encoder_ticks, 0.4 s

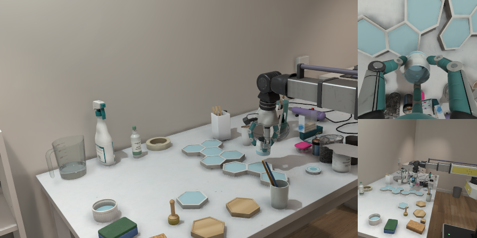R joints 2 105 105 0 -82 35, 734 -20 89, 14 0 -99, 79 -60 11, 47, tips 0 -32 146, 27 15 146, -28 16 146. Torso joints 612. Camera -177 921 615, 81 -51 -30, -55 -83 -8
2068,105,105,2050,1116,2450,47,0,-32,146,27,15,146,-28,16,146,612

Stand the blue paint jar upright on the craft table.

2154,110,110,2048,1041,2404,33,0,-24,144,16,10,143,-15,9,142,612
